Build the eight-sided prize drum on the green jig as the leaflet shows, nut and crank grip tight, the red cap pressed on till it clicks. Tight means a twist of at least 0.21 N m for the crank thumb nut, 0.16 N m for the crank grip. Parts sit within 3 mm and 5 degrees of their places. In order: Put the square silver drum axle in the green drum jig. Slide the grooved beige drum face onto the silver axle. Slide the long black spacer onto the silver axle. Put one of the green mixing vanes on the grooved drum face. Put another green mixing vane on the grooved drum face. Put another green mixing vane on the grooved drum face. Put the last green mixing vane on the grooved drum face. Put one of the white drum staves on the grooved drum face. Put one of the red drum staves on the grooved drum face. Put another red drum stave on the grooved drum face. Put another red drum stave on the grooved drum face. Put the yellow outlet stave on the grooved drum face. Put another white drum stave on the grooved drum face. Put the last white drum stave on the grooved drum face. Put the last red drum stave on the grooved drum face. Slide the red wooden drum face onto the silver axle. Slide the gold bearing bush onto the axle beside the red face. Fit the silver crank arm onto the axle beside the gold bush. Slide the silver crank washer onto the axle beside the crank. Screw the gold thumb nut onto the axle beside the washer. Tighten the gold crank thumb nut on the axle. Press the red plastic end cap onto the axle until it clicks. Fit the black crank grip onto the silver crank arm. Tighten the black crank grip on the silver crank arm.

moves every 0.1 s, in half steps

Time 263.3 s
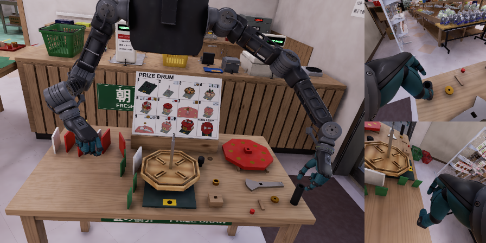C528 R431638433501600500584499446029t516516607i516578608m506544574r490540566e394605530 L633653436455589497494501600029t515484624i515423625m506457574r490460566e621565528

L500534500
L501528498
L501516498
L500506500
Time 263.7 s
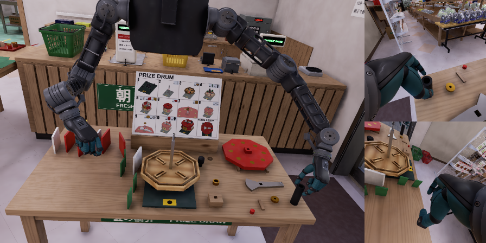C528 R431638433501600500584499446029t516516607i516578608m506544574r490540566e394605530 L633659435455589497494501600029t515484624i515423625m506457574r490460566e617570525

hold
Lt500495500i500505500
hold
Lt500495500i500505500
Lt500496500i500505500
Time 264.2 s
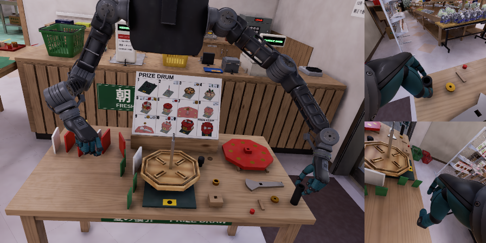C528 R431638433501600500584499446029t516516607i516578608m506544574r490540566e394605530 L633659435455589497494501600022t515479624i515427625m506457574r490460566e617569526

Lt500496500
Li500505500
Lt500496500i500505500
Lt500496500i500505500
